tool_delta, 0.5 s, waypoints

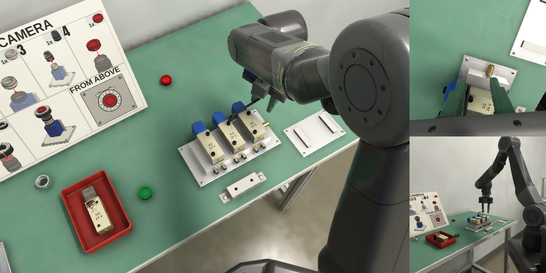R 136 674 458, -1 100 2, 78 2 -62, 35. Base. Camera 1594, -1 88 47, 100 1 0

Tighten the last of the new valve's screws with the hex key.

R460549500497500555497 B500500500
